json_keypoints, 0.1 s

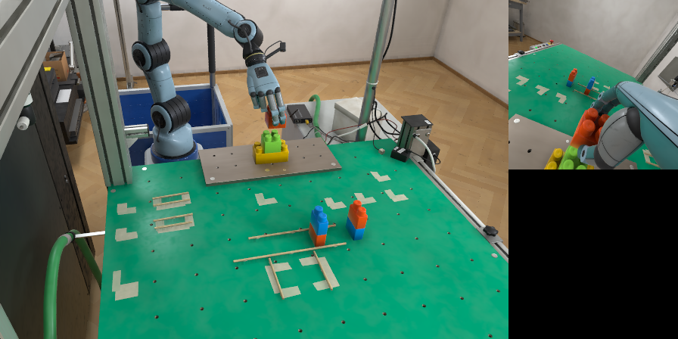R 693 305 187, 16 20 -97, 99 -7 14, 50, tips 18 21 148, 29 89 149, 8 89 149, -12 51 67, -26 50 61. Camera 1792 -42 815, -78 20 -59, 23 97 3
{"arm": {"points": [674.0, 280.7, 303.4, 658.1, 306.9, 182.2, 727.2, 302.2, 192.3], "thumb": [17.9, 21.0, 147.7], "index": [28.7, 88.8, 149.2], "middle": [7.5, 88.8, 148.8], "ring": [-12.3, 50.9, 66.5], "little": [-26.0, 50.1, 60.8]}}

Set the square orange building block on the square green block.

{"arm": {"points": [653.9, 279.3, 278.6, 644.0, 304.8, 158.5, 698.8, 301.3, 166.1], "thumb": [19.9, 48.0, 141.6], "index": [27.2, 75.2, 146.9], "middle": [7.5, 76.1, 145.6], "ring": [-12.6, 51.4, 66.2], "little": [-25.2, 49.4, 61.2]}}
